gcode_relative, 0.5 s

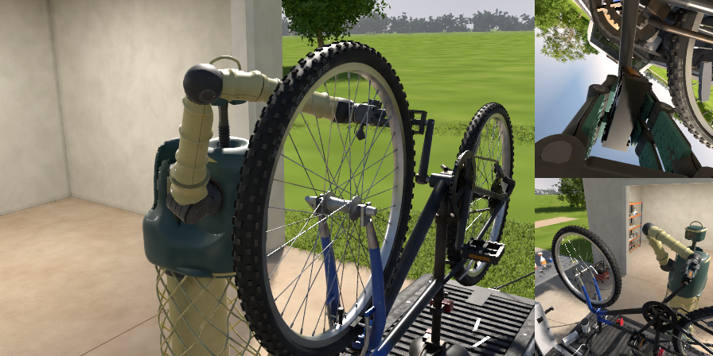R 749 37 764, 100 -2 -7, 0 95 -31, 26. Camera 1442 -1568 1037, -59 77 -25, 80 60 -2

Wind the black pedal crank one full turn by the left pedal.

G91 G1 X0.0 Y0.0 Z0.0 A0.0 B0.0 C0.0 S16.0
